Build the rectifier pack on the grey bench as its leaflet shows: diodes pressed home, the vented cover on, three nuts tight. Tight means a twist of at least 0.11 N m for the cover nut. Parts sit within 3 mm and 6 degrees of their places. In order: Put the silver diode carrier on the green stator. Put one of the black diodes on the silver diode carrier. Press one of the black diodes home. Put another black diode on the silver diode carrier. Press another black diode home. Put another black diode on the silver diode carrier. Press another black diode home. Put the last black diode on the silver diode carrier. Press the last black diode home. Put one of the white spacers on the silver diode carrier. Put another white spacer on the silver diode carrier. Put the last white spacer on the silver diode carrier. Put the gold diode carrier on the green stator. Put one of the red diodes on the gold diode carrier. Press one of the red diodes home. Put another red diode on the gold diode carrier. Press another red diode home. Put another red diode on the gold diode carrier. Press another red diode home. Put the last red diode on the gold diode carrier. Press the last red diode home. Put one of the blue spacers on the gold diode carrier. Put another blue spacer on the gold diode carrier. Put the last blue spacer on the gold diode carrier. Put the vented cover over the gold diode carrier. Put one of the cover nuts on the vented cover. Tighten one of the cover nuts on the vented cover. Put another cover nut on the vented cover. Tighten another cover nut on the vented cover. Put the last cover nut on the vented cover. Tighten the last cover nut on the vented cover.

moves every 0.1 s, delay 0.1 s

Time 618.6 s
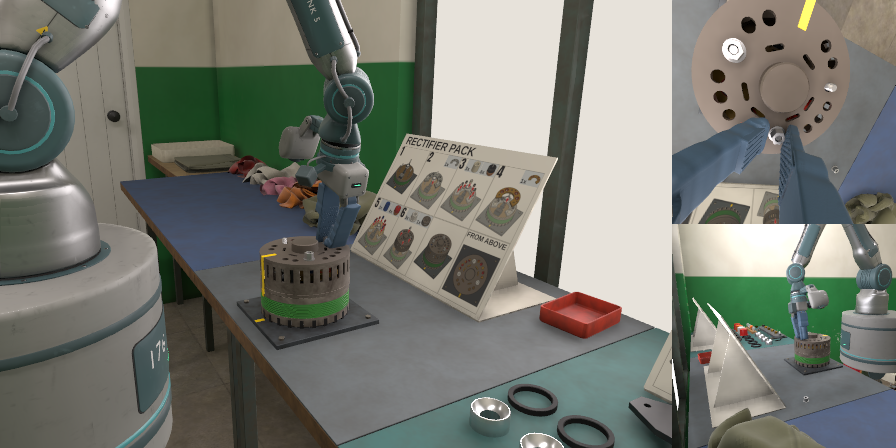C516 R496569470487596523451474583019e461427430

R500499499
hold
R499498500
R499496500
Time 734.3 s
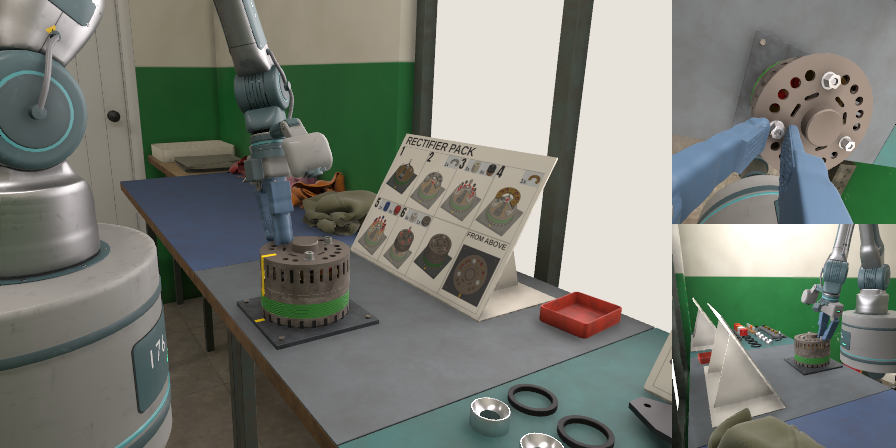C516 R478569465513597478550474417017e442423443

R499499499500500500500
hold
hold
R499499500
R499499501500500500493
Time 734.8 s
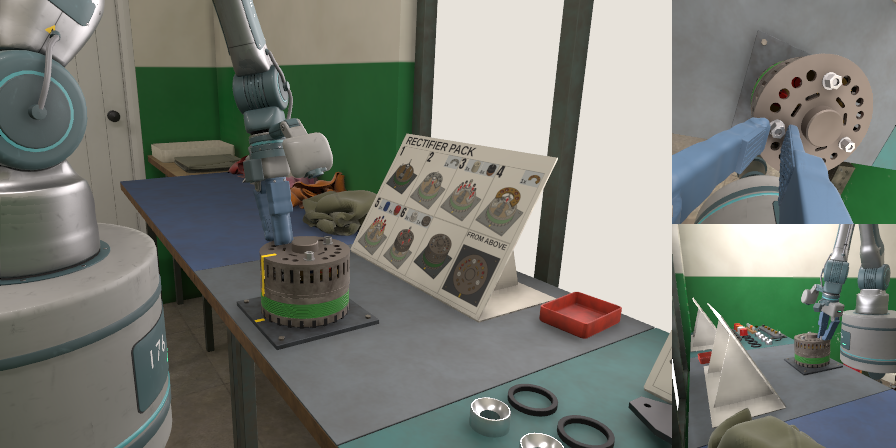C516 R478569465514597478550474417017e442423443

hold
hold
R499499499
hold
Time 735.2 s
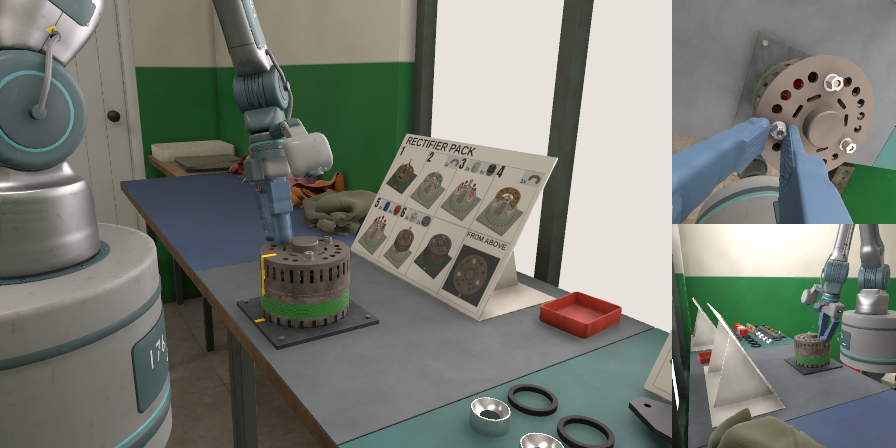C516 R478569466513597478550474418017e442423444

hold
R499499499500500500497
hold
R499499499500501500497
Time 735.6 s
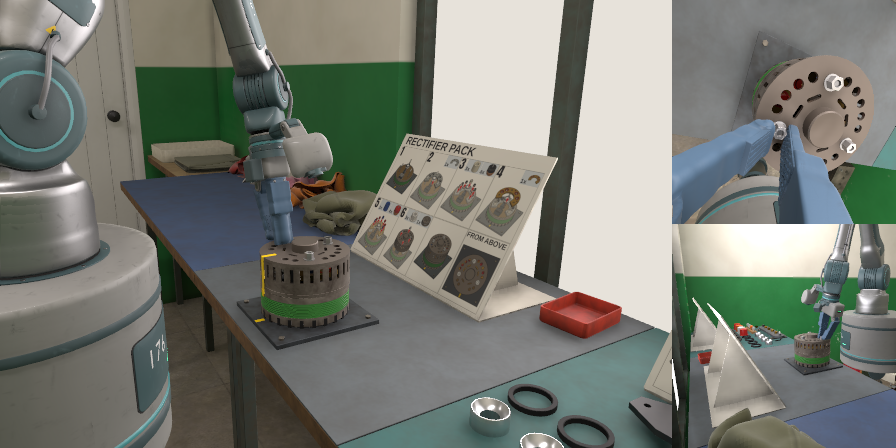C516 R478569466514597478550474418012e442423444

R499499499500504500500
R499499499500507500500
R498499499500510500500
R498499499500513500500
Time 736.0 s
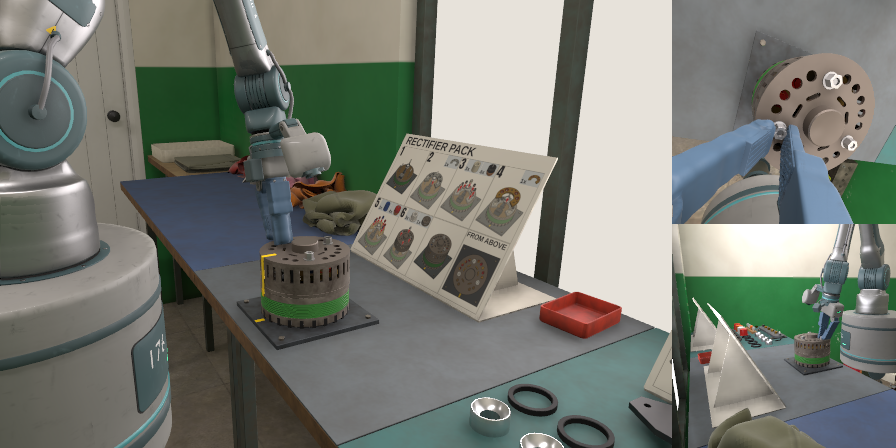C516 R478569466512596477546474415011e442424444

R498499499500515500500
R498499500500515500500
R498499500500515500500
R498499500501515500500
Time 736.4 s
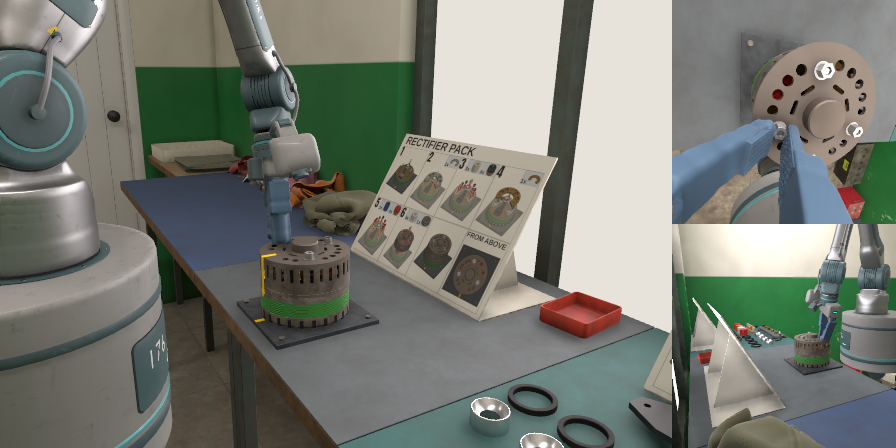C516 R477569466507596474528473408011e444425445

R498499500501514500500
R498499500500514499500
R498499500500515499500
R498499500500515500500
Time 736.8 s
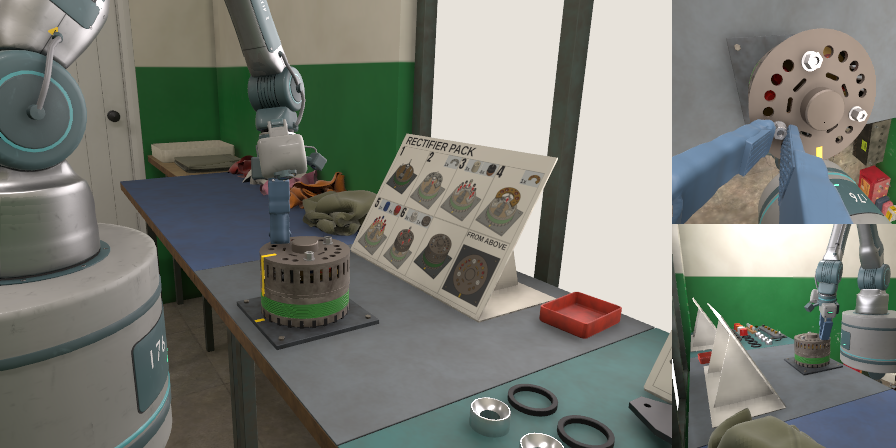C516 R477569466502596474507474404011e445425445

R498499500500514500500
R498499500500514500500
R498499500501515500500
R498499500501515500500
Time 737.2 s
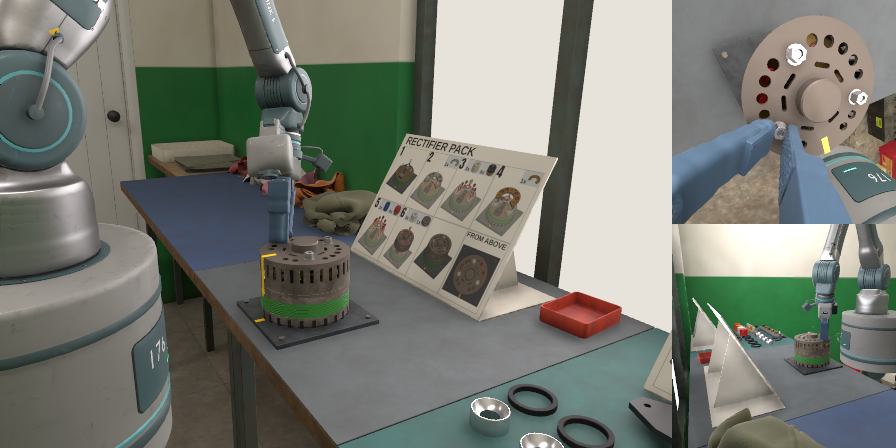C516 R476569467496596474486473405011e447426445

R498499500500514500500
R498499500500514500500
R498499500500515499500
R498499500500515499500
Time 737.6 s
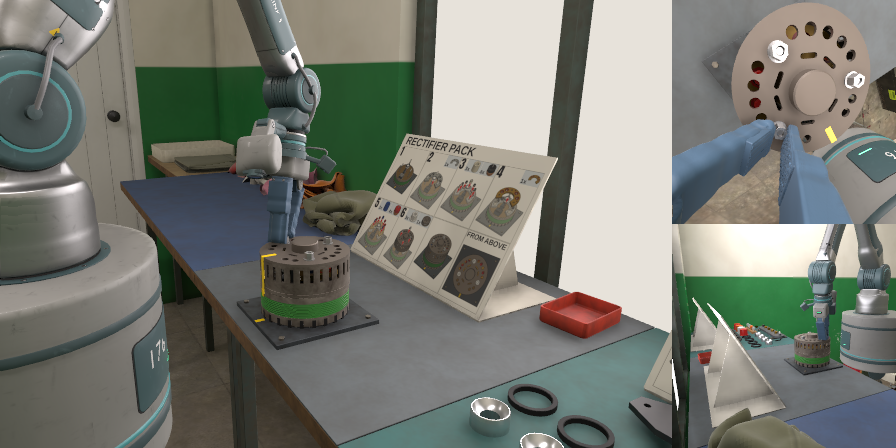C516 R476569467490596475465474410011e448427445

R498499500500514500500
R498499500500514500500
R498499500500515500500
R498499500501515500500
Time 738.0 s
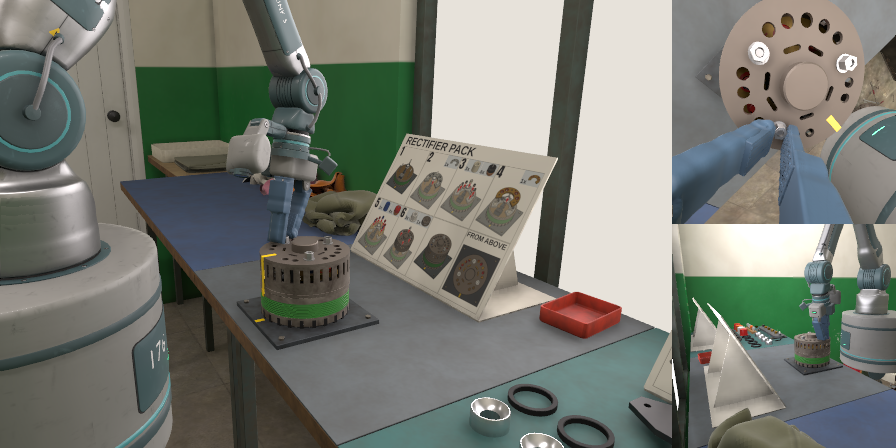C516 R476569468486596478447474420011e450427444

R498499500501514500500
R498499500500514500500
R498499500500515500500
R499499500500515500500
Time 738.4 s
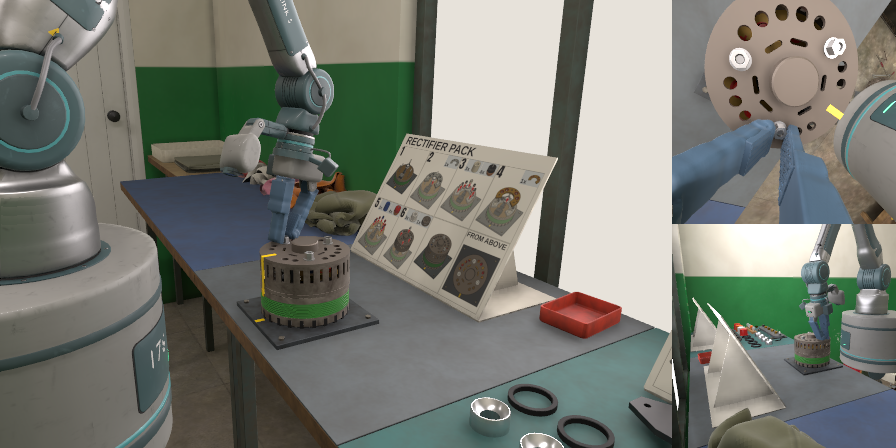C516 R475569469481597482431474433011e451427443

R499499500500514500500
R499499500500514500500
R498499500500515500500
R498499500500515500500
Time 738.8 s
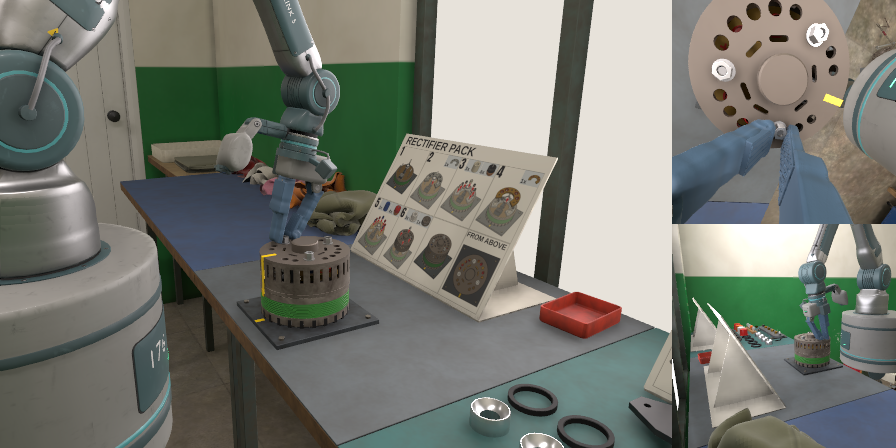C516 R476569469478596486418474450011e453427442

R498499500500515500500
R498499500500514500500
R499499500500514500500
R499499500500515500500
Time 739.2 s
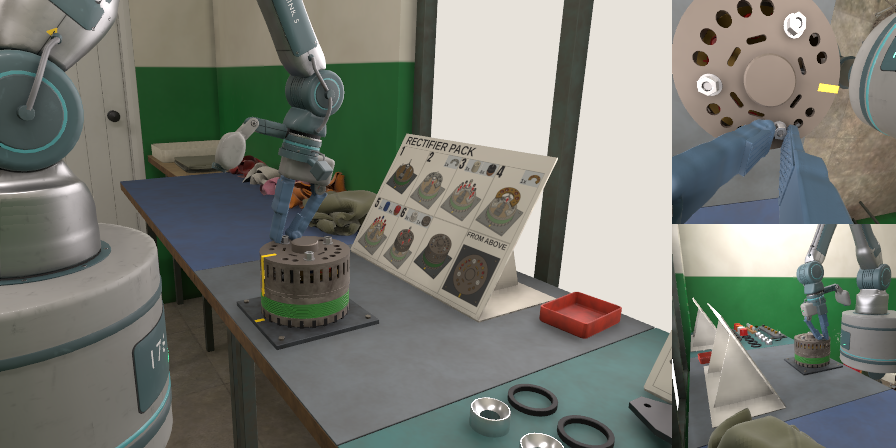C516 R476569470475597491409474469011e454427440

R499499500500515500500
R499499500500514500500
R499499500500512499500
R498499500500509499500
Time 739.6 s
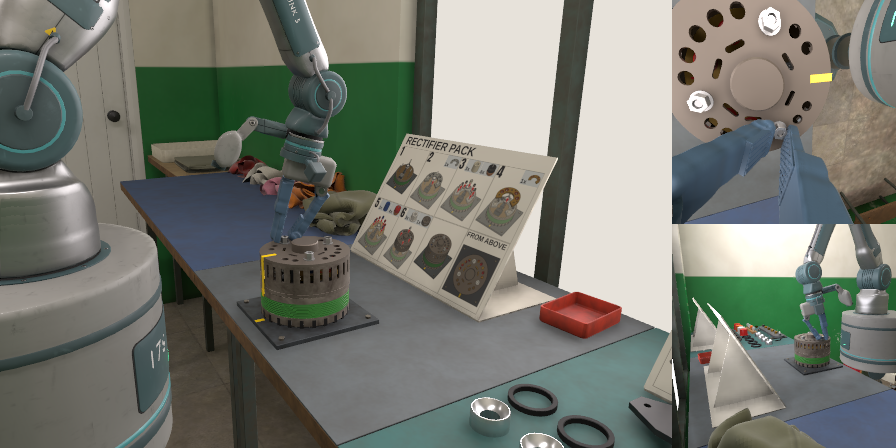C516 R476569470474596497404474489011e454427439

R498499499500505500500
hold
hold
R499499499
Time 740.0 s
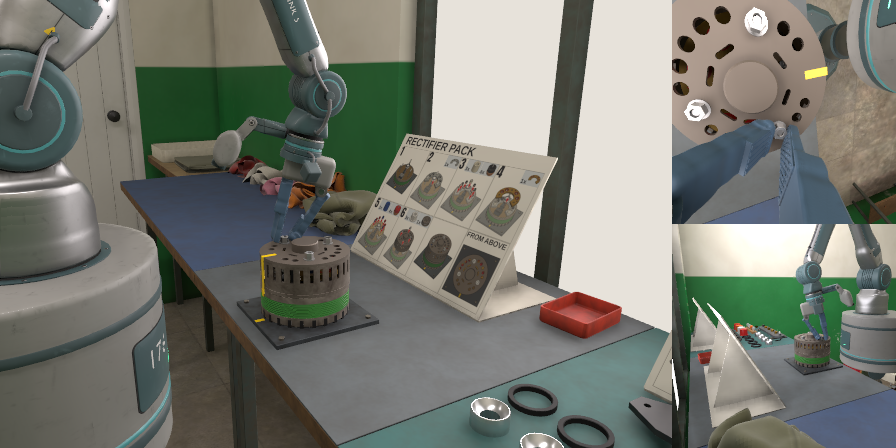C516 R476569471474597499403474498011e454426438

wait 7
R498499499500500500505
hold
hold
R498499499
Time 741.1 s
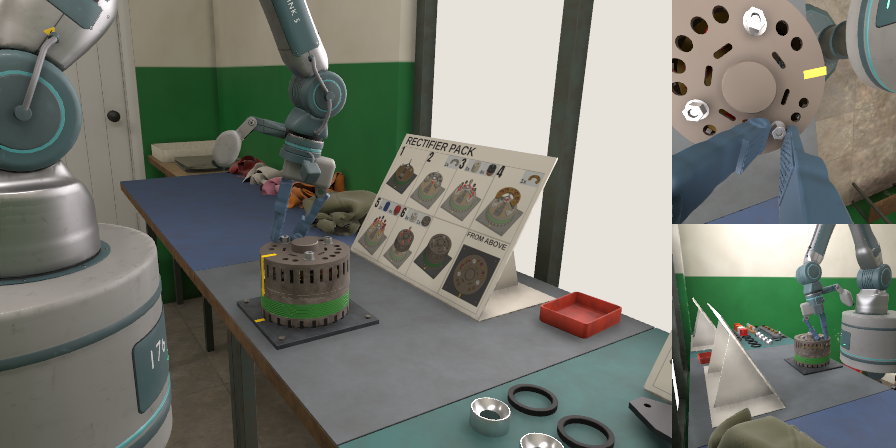C516 R476570471474597499404474498016e454426438

hold
R499498499500499500500
R499498498500496500500
R499498498500492500500
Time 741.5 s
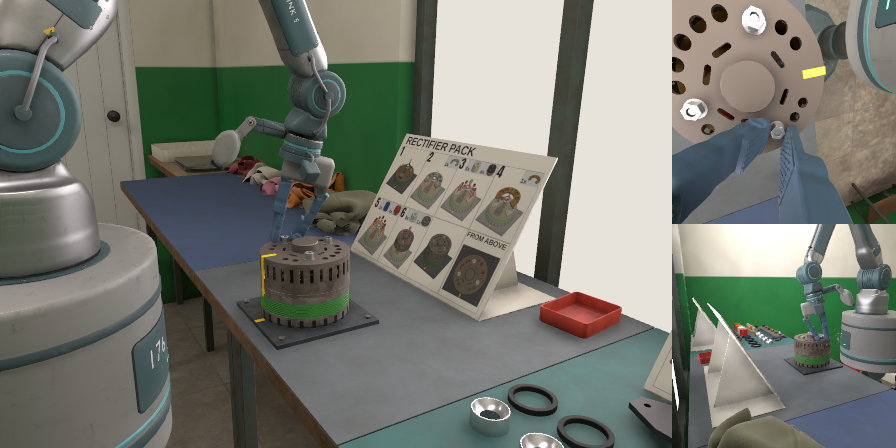C516 R476569471474596498404474497016e454426438

R498498497501487500500
R498498497500484500500
R498498496500482500500
R499499497500482500500
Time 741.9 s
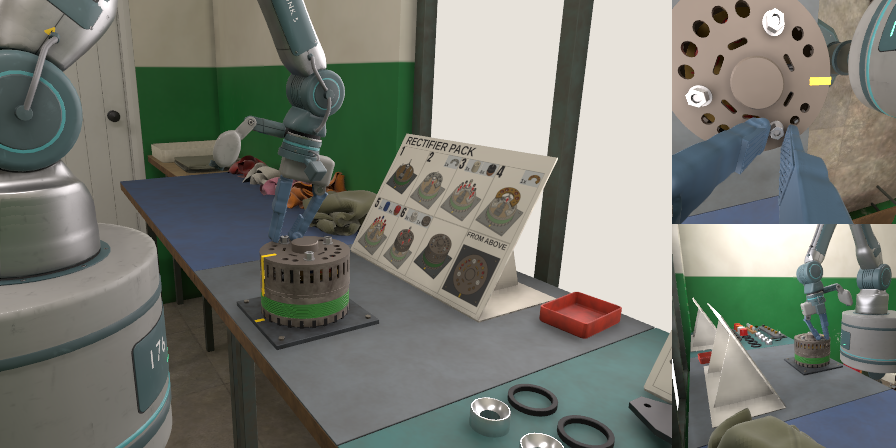C516 R475569470474596494406474477016e454427439

R499499496500483500500
R499499496500483500500
R499499496500482500500
R500499497500482499500
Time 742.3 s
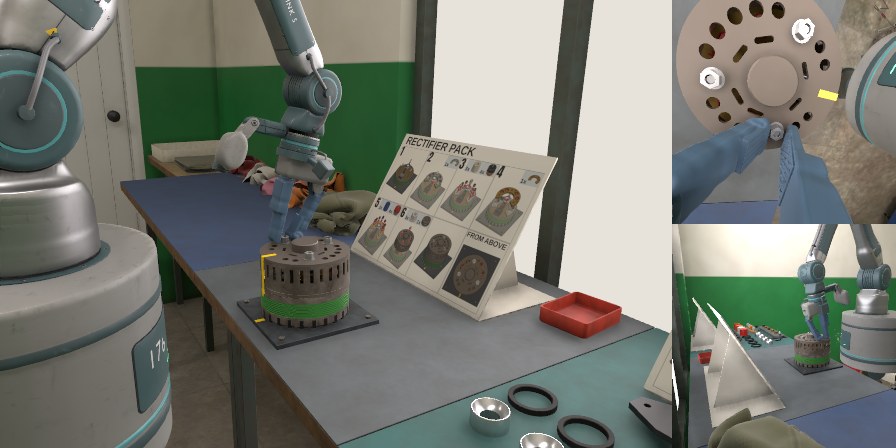C516 R475569469477596488415474454016e453427441

R500499497500483499500
R500499496500483500500
R500499496500483500500
R501499497500482500500
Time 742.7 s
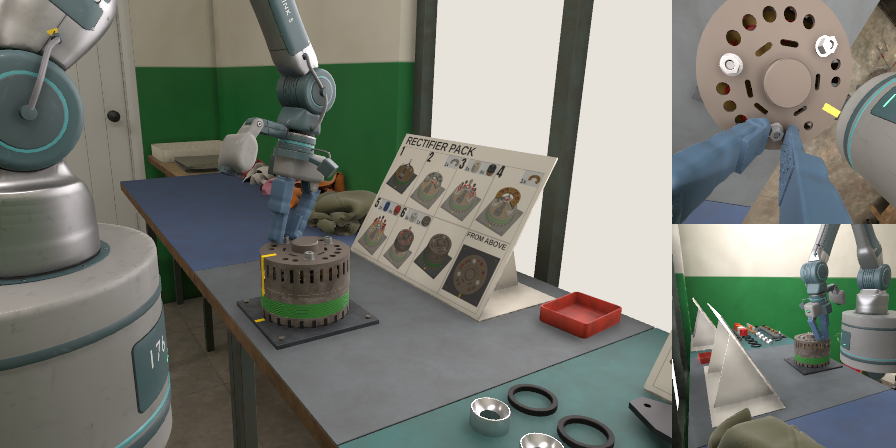C516 R476569468481597482430474433016e452427442

R501498497500482500500
R501499497500483500500
R500499497500486499500
R500499498500490499500
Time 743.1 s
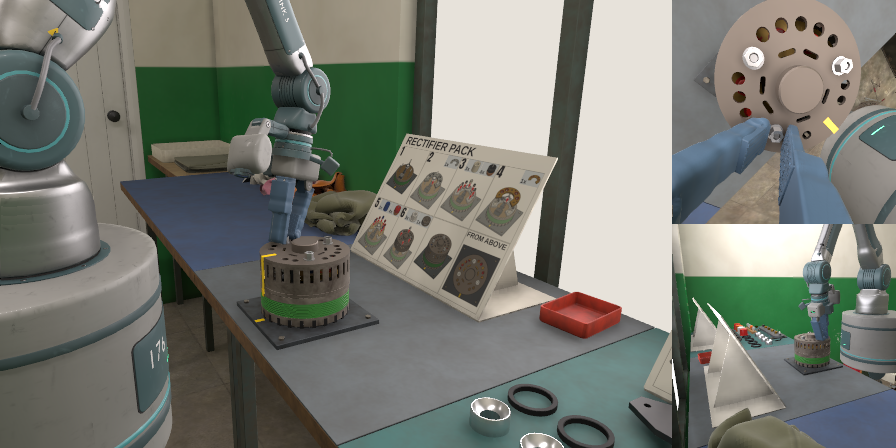C516 R476569467486597478450474418016e450427443

R500498498500494500500
hold
R499499499
hold
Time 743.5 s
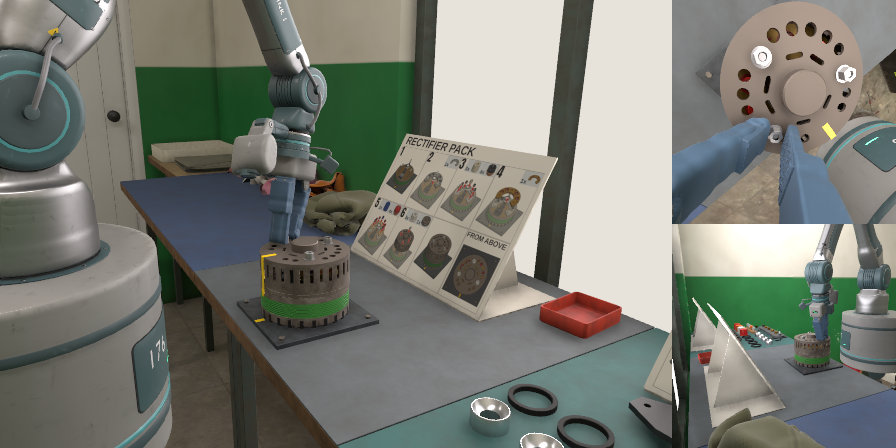C516 R476569466488597477456474414016e450427444

hold
hold
R500499500
R501500500500499499493
hold
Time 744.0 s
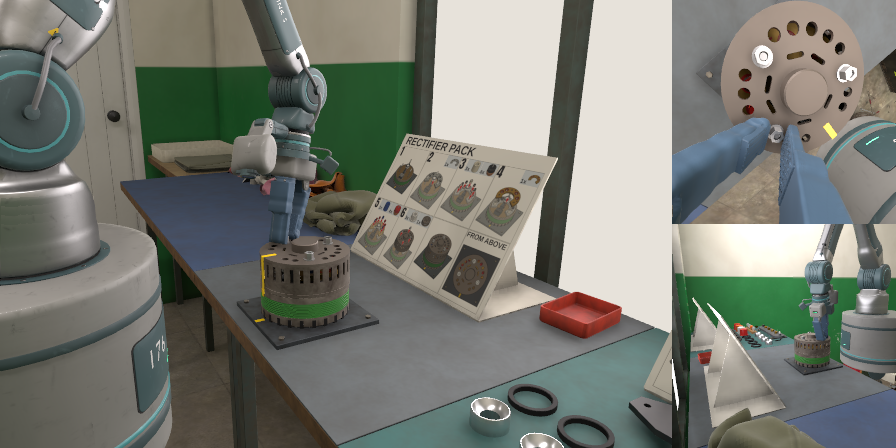C516 R477569467488597477456474414016e450427444

R499500499500499500500
hold
R499499499
R499499499500500500497
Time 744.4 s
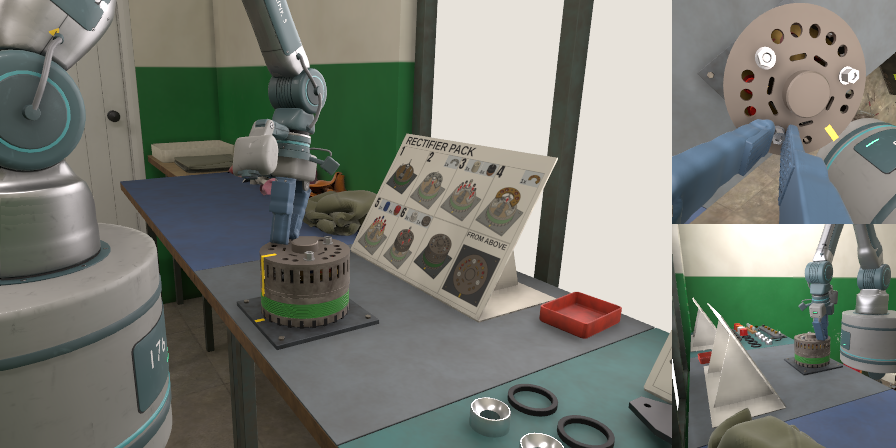C516 R477570467489597476457474414012e450427444

R499499499500500500494
hold
hold
hold
hold
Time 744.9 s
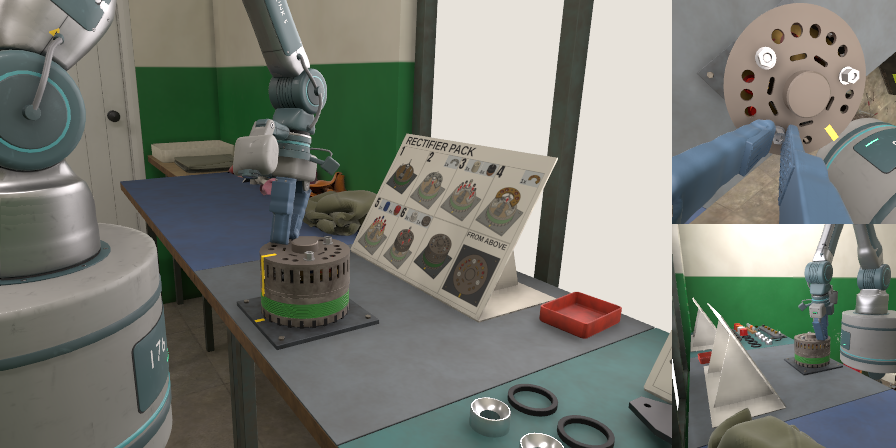C516 R477570467488596476457473414011e450427444

R499499499501501499500
R499499499501502499500
R499499499500504500500
R499499499500505500500
R499499499500505500500
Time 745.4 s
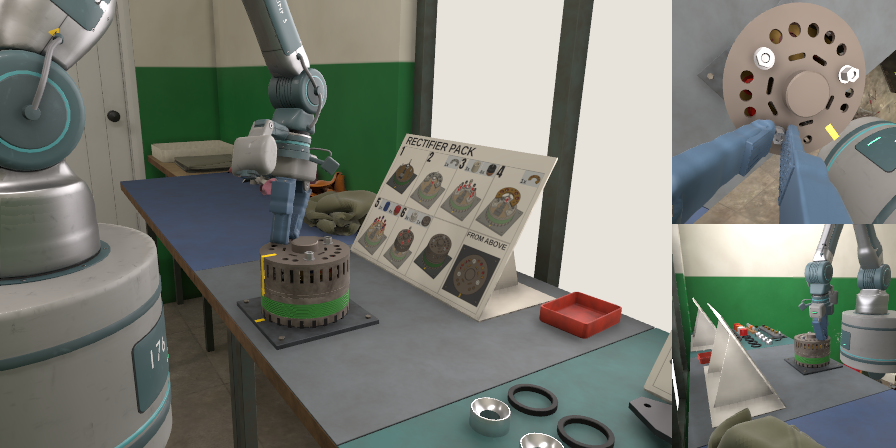C516 R477570467488596477455474415011e450427444

R499499499500505500500
R499499499500505500500
R499499499501505499500
R499499499501504499500
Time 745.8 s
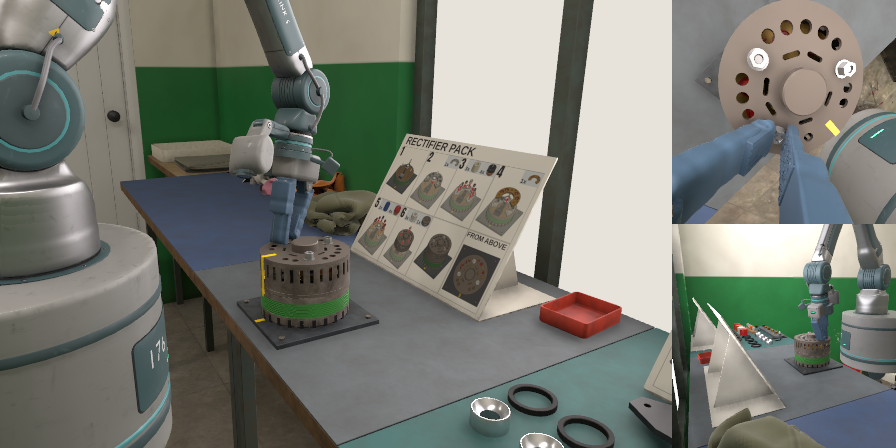C516 R477570467486596477449473418011e450427444

R499499499500504500500
R499499499500505500500
R499499499500505500500
R499499499500505500500
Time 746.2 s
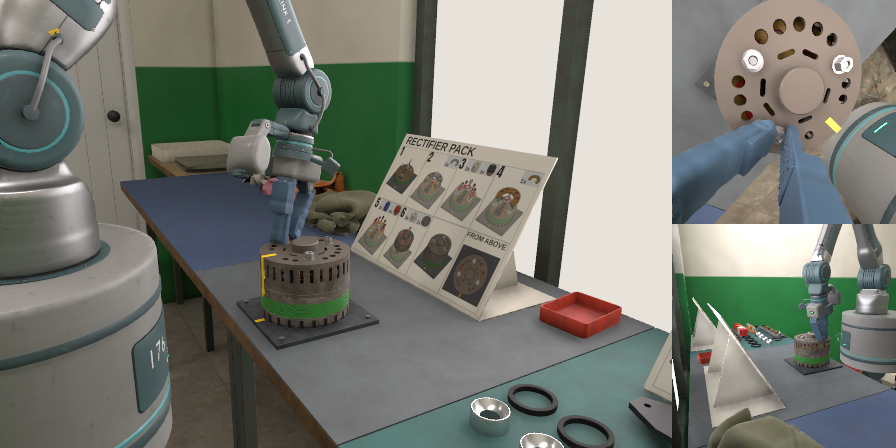C516 R477570467485597479444474422011e451427444

R499499499500505500500
R499499499500505500500
R499499499500505499500
R499499499500505499500
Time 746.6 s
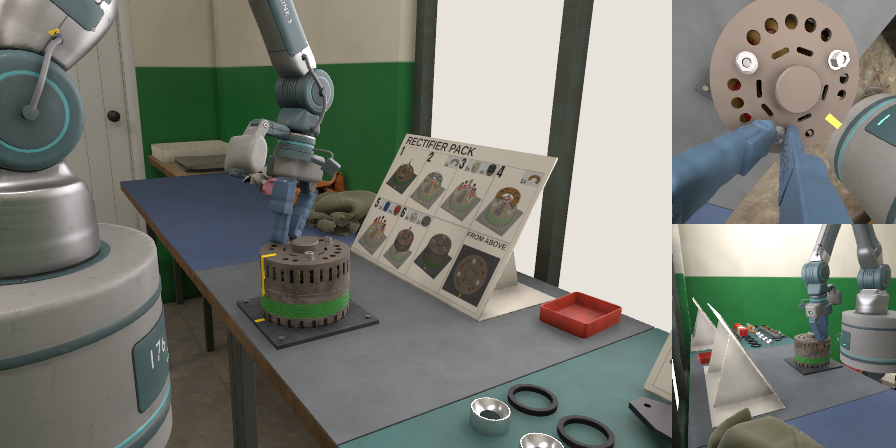C516 R477570467483596479438474426011e451427443

R499499499501505500500
R499499499501505500500
R499499499500505500500
R499499499500506500500
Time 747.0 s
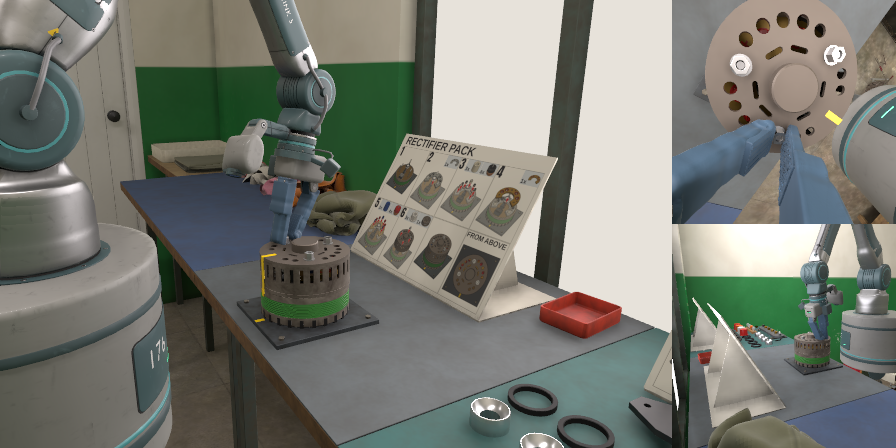C516 R476570468482597481433474430011e452427443

R499499499500506500500
R499499499500505499500
R499499499500505499500
R499499499500505500500
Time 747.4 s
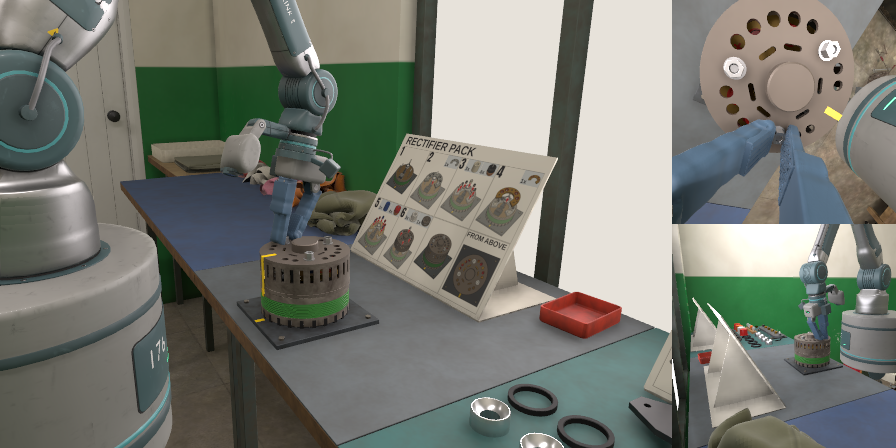C516 R476570468481597482428474435011e452427443

R499499499500505500500
R499499499501505500500
R499499499501505500500
R499499500500506500500
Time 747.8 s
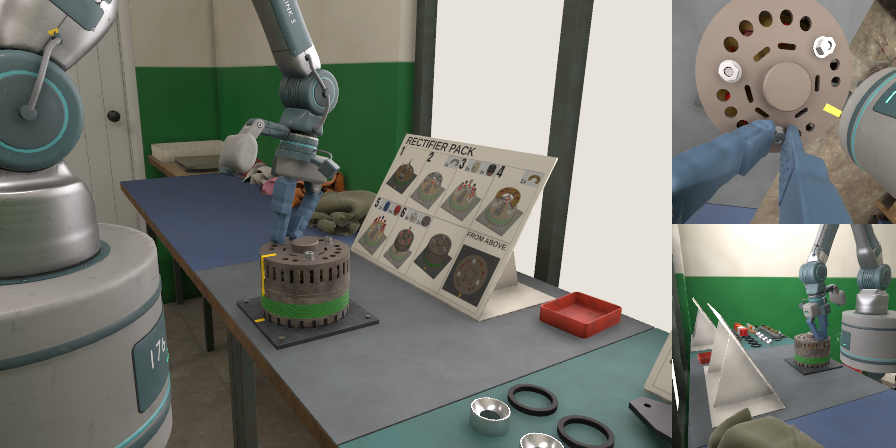C516 R476570468480597483424474440011e452427442

R499499500500506500500
R499500500500505500500
R499500500500505499500
R499500500500506499500
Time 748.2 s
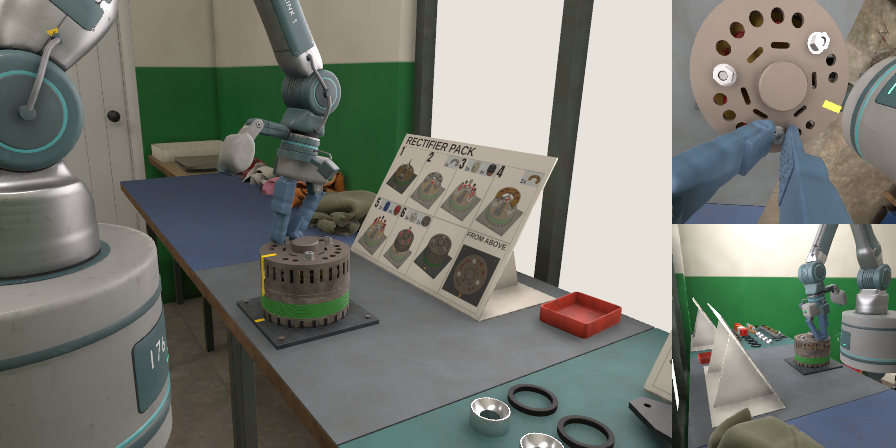C516 R476570468479596485421474445011e453427442

R499500500501505500500
R499500499501504500500
R500500499500504500500
hold
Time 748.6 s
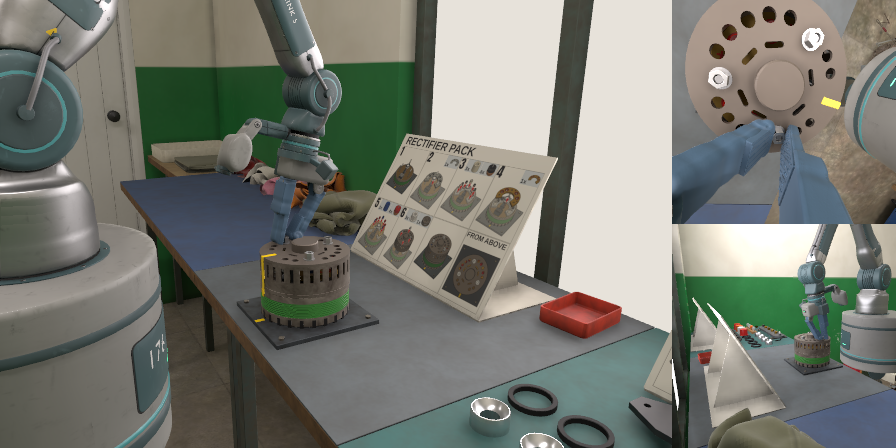C516 R476570468478597487417474450011e453427441

hold
R499499499500500500500
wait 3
R499499499500500500514
R499499499500500500504
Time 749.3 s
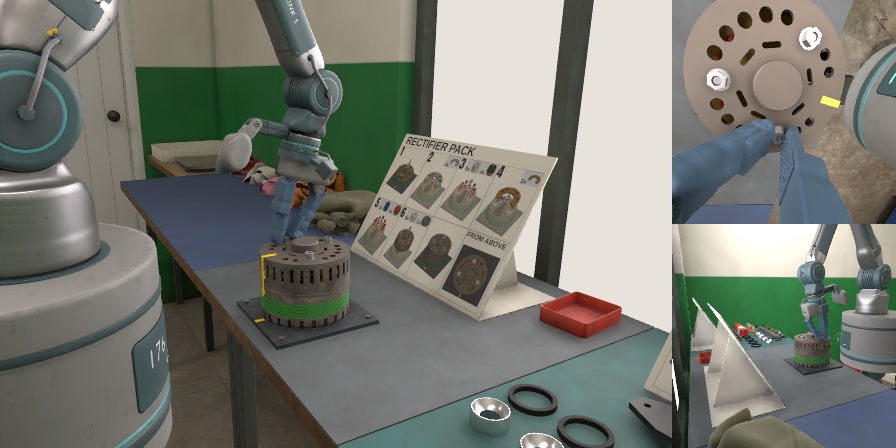C516 R476570468477596486416474452012e453427441

R500499499501501499500
hold
hold
hold
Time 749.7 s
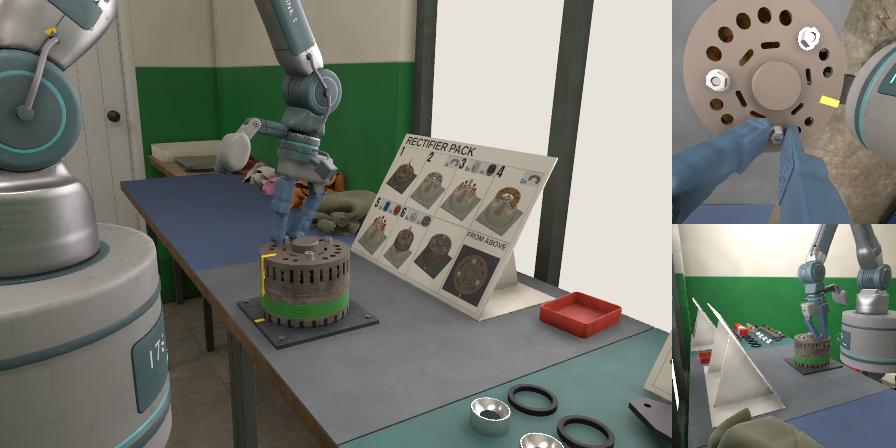C516 R476569468478597487416474452016e453427441

hold
R499499500
R499499499
R499497499
R498495498
R498492498
R498490498
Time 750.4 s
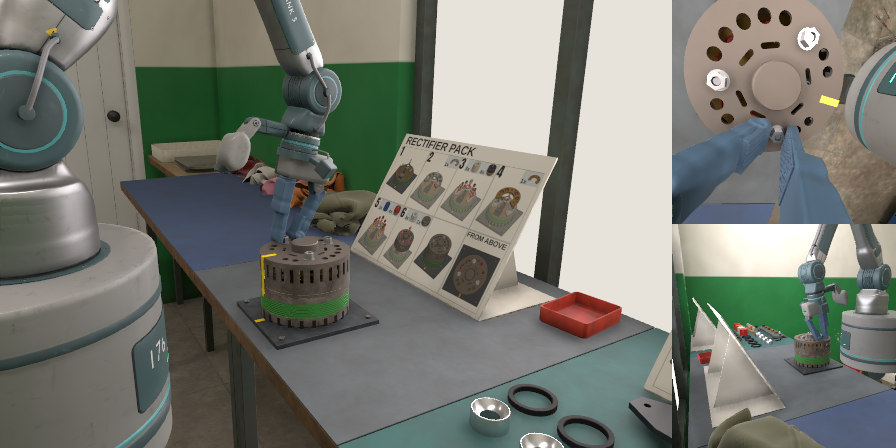C516 R476569468478597487416475452016e452427441

R499488499501500499500
R499486500502500498500
R499483500502500496500
R499480501503500495518
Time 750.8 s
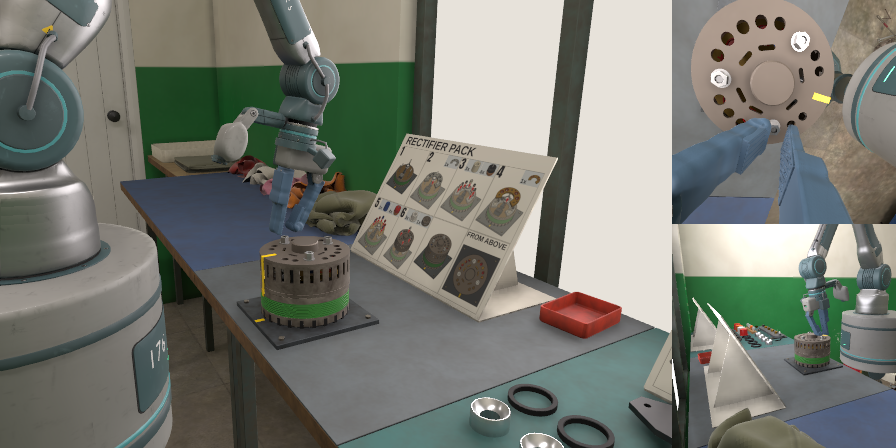C516 R476564468479597488415476452016e449424438

R499478503503500495500
R499477503503500495538
R499476504503500494500
R498476505504500494540
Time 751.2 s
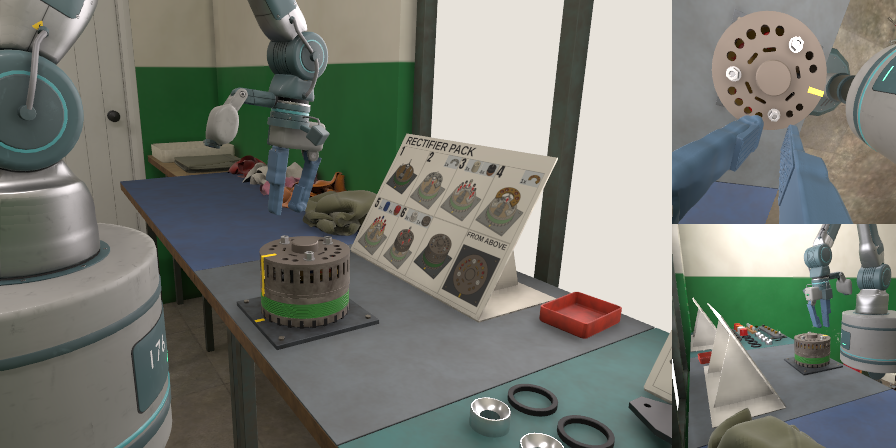C516 R476556469487599492414485451034e442418432

R497477506503500495500
R498479506503500495521
R499481506503500495500
R498483505502500496500
